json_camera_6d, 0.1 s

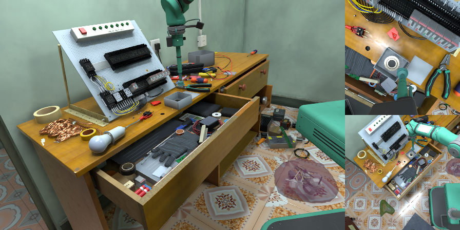R 36 -130 910, 9 89 45, -2 -45 89, 40. Camera 486, -10 -89 -45
{"arm": {"position": [0.036, -0.130, 0.910], "rotation": [-0.996, 0.090, 0.023, -0.019, -0.447, 0.894], "gripper": 0.040}}

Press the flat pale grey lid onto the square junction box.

{"arm": {"position": [0.055, -0.146, 0.943], "rotation": [-0.995, 0.092, 0.025, -0.019, -0.448, 0.894], "gripper": 0.040}}
